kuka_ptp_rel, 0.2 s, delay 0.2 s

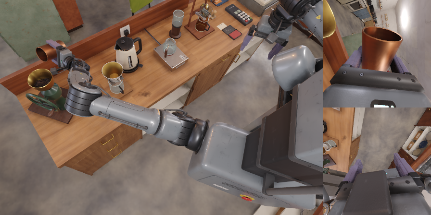R joints 146 -7 -126 61 83 113 -47, 384 77 681, 0 0 -100, 0 -100 0, 94. L joints 32 114 -83 85 12 -49 17, 246 969 419, 27 96 -4, 40 -8 91, 74. Torso joints 566. Base. Camera -209 278 1206, 42 8 -90, 34 -94 8

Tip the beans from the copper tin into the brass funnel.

L: PTP_REL {A1 -2.80, A2 -0.24, A3 2.96, A4 1.28, A5 0.08, A6 -0.63, A7 -6.34}
L: GRIP(68.3)
